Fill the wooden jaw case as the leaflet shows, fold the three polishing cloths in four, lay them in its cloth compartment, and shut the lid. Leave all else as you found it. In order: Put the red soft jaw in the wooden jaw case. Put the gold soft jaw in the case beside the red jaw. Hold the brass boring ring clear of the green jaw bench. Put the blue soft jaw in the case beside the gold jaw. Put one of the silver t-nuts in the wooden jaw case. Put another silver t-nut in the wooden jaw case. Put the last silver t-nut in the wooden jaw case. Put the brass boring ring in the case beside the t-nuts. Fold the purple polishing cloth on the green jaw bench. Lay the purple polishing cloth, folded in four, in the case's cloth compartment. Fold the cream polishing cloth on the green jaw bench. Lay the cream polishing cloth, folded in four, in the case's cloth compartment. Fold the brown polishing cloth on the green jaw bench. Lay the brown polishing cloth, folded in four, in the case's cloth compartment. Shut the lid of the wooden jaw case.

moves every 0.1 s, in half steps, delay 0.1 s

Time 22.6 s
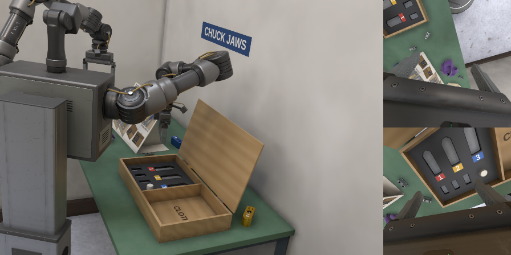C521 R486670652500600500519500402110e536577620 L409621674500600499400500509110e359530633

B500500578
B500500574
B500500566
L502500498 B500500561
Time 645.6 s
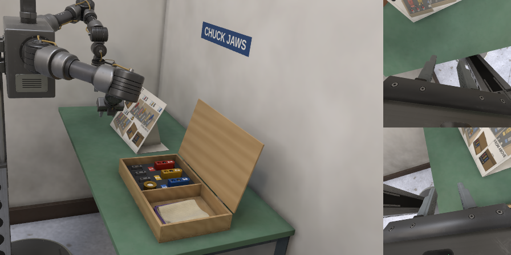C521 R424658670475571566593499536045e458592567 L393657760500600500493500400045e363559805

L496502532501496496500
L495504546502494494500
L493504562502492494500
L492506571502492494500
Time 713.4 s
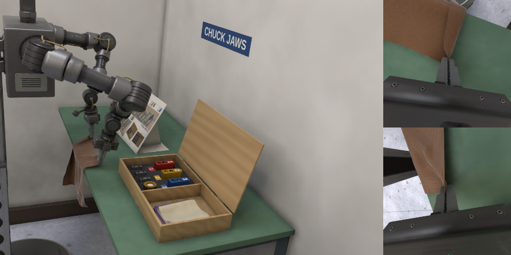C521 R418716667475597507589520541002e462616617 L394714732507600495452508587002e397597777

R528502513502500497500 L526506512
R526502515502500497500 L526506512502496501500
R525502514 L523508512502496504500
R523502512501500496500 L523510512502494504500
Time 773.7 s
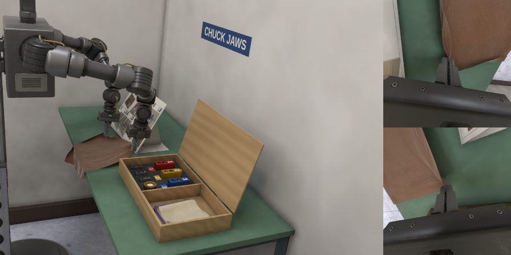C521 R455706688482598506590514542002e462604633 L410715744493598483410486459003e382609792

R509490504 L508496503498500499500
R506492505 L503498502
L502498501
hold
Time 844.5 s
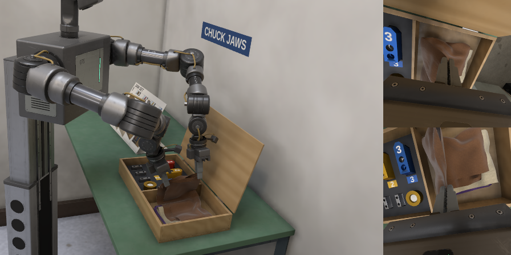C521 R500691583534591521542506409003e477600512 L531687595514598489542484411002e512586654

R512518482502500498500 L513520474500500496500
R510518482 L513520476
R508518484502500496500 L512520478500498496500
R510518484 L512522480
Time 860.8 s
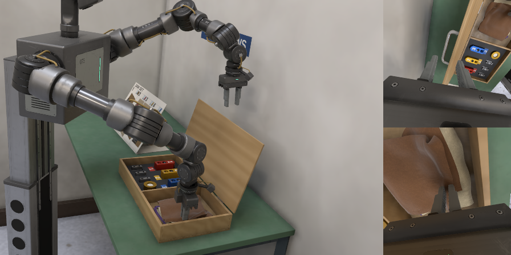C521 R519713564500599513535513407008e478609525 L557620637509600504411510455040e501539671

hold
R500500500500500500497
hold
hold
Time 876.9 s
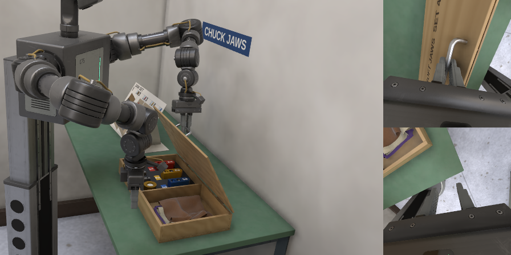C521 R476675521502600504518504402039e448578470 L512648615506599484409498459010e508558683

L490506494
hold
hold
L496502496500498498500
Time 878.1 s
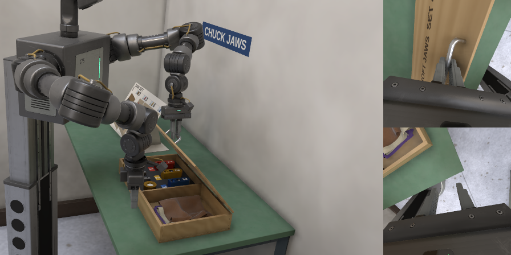C521 R476675521502600504518504402039e448578470 L503654611508599487409502458010e510560674

L472530481500496496500
L470532481502498496500
L470534481502498496500
L470538481502498498500
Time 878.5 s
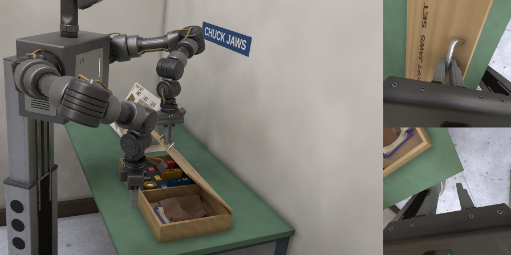C521 R475675521502600504518504402039e448578470 L497659608510599489410505458010e511563666

L472540481502496498500e499522448
L474542481502498496500
L476542483502498496500
L476544483502498496500
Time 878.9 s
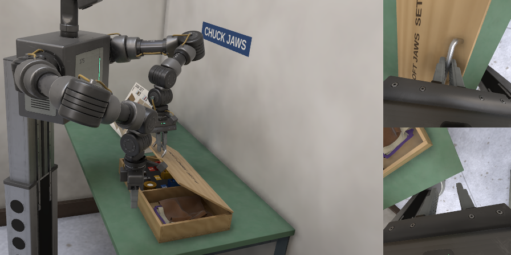C521 R475675521502600504518504402039e448578470 L490666605512599492410507458010e510568656

L478544484502496496500
L480546484502496496500
L482546486502498496500
L486544486502498498500
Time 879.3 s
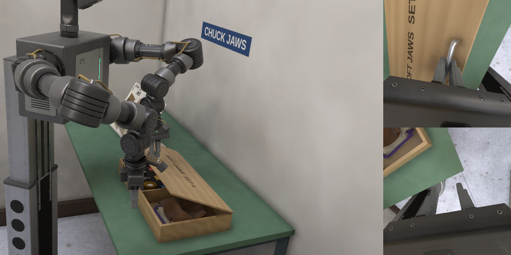C521 R476675521502600504518504402039e448578470 L485675603514599494410510457010e509575646

L488544488502498498500
L490542488502496496500
L492542490502498496500
L494538490502498496500
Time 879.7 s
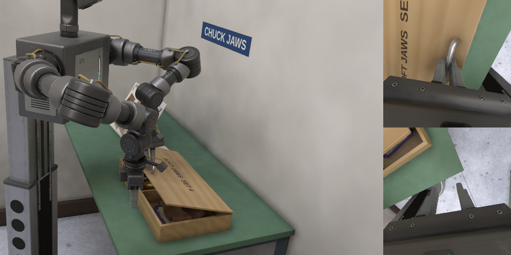C521 R475675521502600504518504402039e448578470 L481683601515599496410512457010e508582639

L496534492
L498532492502498498500
L500528494500498498500
L502524494500498496500
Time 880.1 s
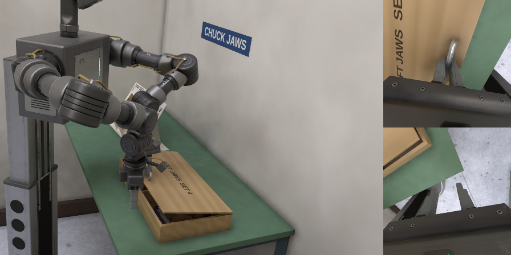C521 R476675521502600504518504402039e448578470 L479690600517599497411514458010e506588635

L504520496
L504512496500496498500
hold
hold
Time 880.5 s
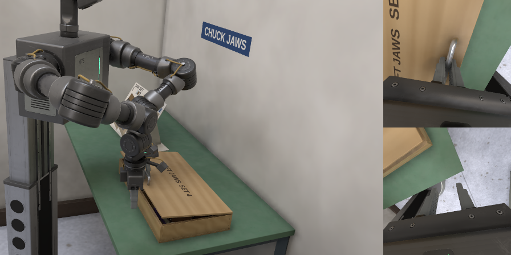C521 R475675521502600504518504402039e448578470 L478694600518598498411516458010e505592633

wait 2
L510500498
L512502498500498498500
L512506498
L512508498
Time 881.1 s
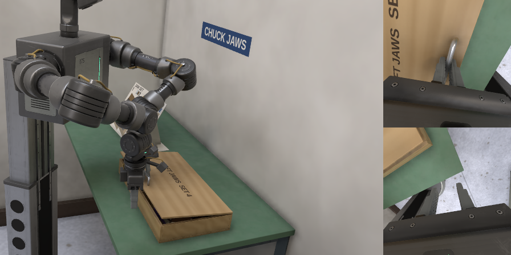C521 R475675521502600504518504402039e448578470 L478694600518598498411516457010e505593633

L510510498
L510510498500498496500
L510512498
L510512498
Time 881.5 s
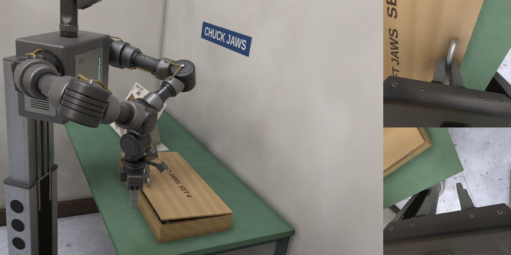C521 R475675521502600504518504402039e448578470 L478696599519598499411516458010e504594632

L510512498
L512510498
L512510498
L512508498
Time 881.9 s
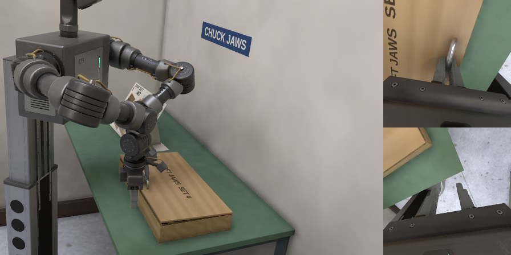C521 R475675521502600504518504402039e448578470 L477698599519598499411517458010e504596632

L512508498
L512506498
hold
hold
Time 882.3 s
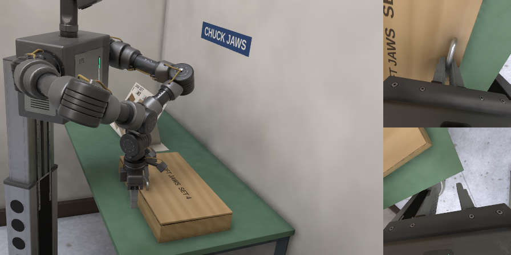C521 R475675521502600504518504402039e448578470 L477700599519598499411517458010e504597631

L514500498500498496500
hold
hold
hold
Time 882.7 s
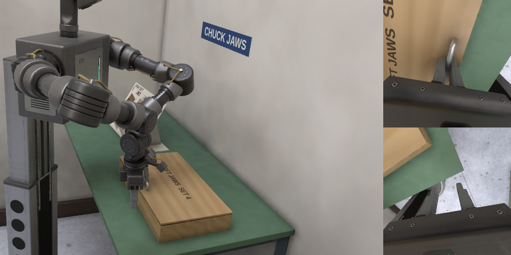C521 R475675521502600504518504402039e448578470 L477700599520598499411517458010e504598631

L516500500500496498500e500492498
L518502500
L518504500500496498500
L518506500
hold
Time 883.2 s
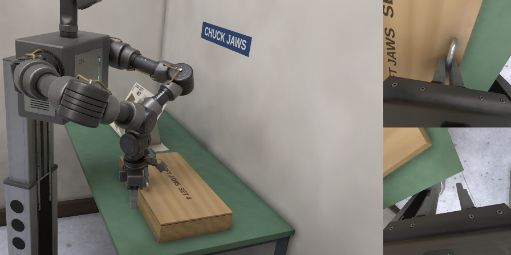C521 R475675521502600504518504402039e448578470 L477700599519598500411517457010e504597630

L520504500
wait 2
L520504502500496498535
hold
L522504502
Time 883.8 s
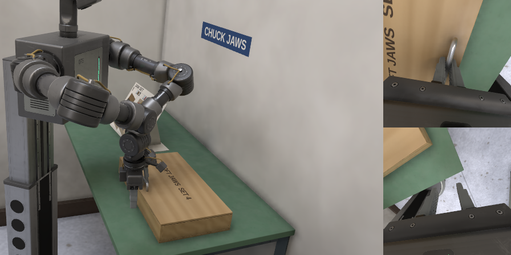C521 R475675521503600504518504402039e448578470 L477700599519598499411517457010e504597631

hold
hold
hold
L492496498500500498500
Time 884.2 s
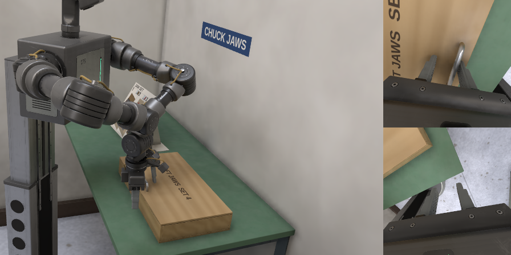C521 R476675521502600504518504402039e448578470 L481701599520598500412518456045e504597632

L492492496
L494486498
L498478500
L498472502
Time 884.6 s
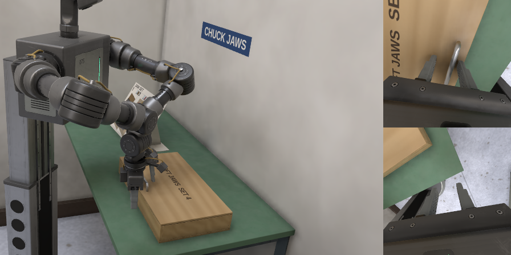C521 R476675520502600505518504402039e448578470 L479699599521598500412518456045e504596631

L498466500
L496462498
L496460496
L492458494500498502500
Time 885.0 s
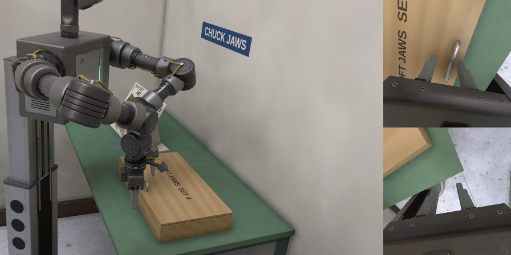C521 R476675521502600504518504402039e448578470 L479693599521598500412518456045e504592630

L488456490498496504500
L482452484496496506500
L480450480494496506500
L475446477492494508500
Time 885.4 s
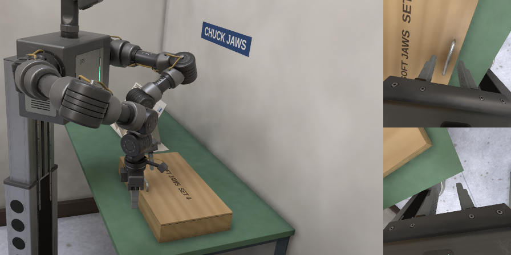C521 R476675521502600504518504402039e448578470 L477684597518598499413515454045e504585630

L473446473492494508500
L471444473492492510500
L473446473492492508500
L473444473492492508500e494454498
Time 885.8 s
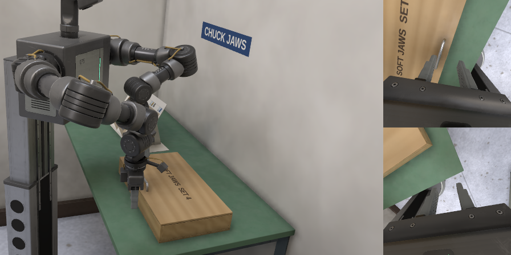C521 R476675521502600505518504402039e448578470 L472674592513599494414508449045e504578629

L473446473492494508500
L471444473492494510500
L471448475492494510500
L476452477494494508500
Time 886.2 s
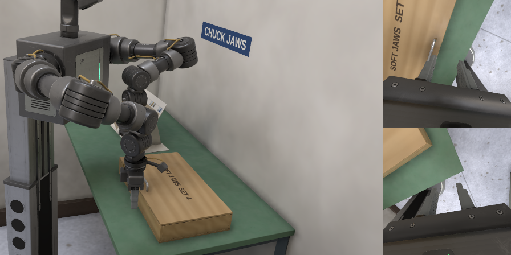C521 R476675521502600505518504402039e448578470 L467664586508599490416501445045e502570629

L482458478494494506500
L486468484496496504500
L490480490498498504500
L494490496
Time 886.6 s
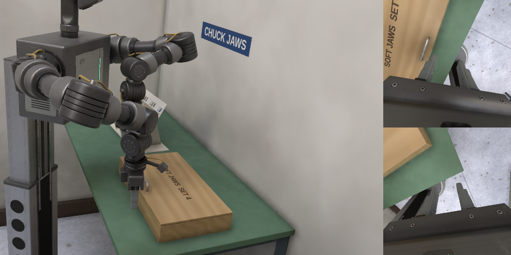C521 R476675521502600505518504402039e448578470 L463656583505599487418496442045e501565630

hold
hold
L500500500
hold
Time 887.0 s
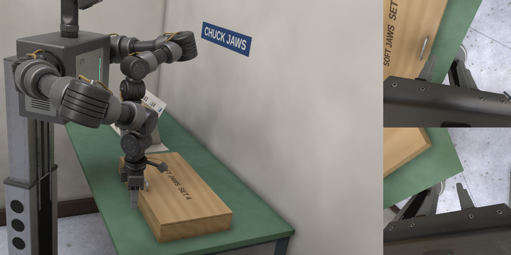C521 R476675521502600504518504402039e448578470 L463656582504599487418496442045e501564630

hold
hold
hold
hold
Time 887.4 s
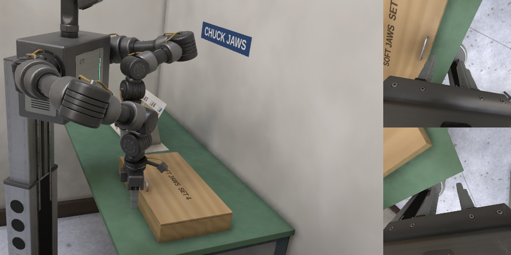C521 R476675521502600505518504402039e448578470 L463656582504599487418496442045e501564630

hold
hold
hold
hold
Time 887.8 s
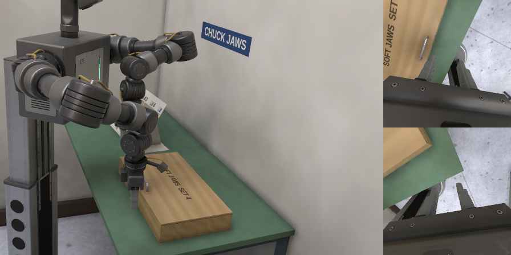C521 R476675521502600505518504402039e448578470 L463656582504599487418496442045e501564630

done
